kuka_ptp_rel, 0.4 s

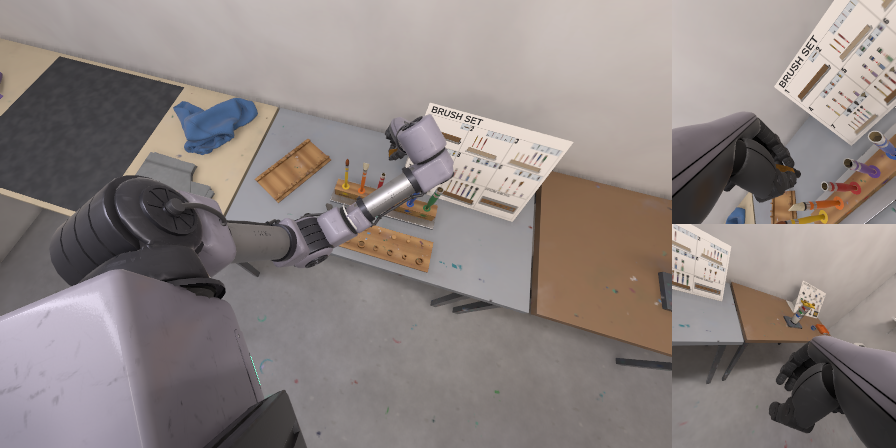R joints 6 17 135 15 -103 12, 440 -313 1120, 0 0 -100, 100 0 0, 24, tips 15 27 124, 22 66 125, 5 66 125, -11 40 66, -27 38 60. L joints 24 3 90 -31 -95 28, 530 394 1059, -22 20 -96, -73 -68 3, 3, tips 15 -35 124, 21 -54 125, 5 -54 125, -12 -43 56, -28 -40 51. Torso joints 597. Base. Head 64 68. Camera 185 50 1684, 16 33 -93, 90 -44 0

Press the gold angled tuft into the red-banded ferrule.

R: PTP_REL {A1 -0.05, A2 0.51, A3 0.01, A4 0.37, A5 0.12, A6 0.30}
R: GRIP(23.9)
L: PTP_REL {A1 -0.01, A2 -0.20, A3 -0.02, A4 -0.13, A5 0.02, A6 0.05}
L: GRIP(0.0)
SET_base({forward 2.6, left -25.4, turn_left 2.21})
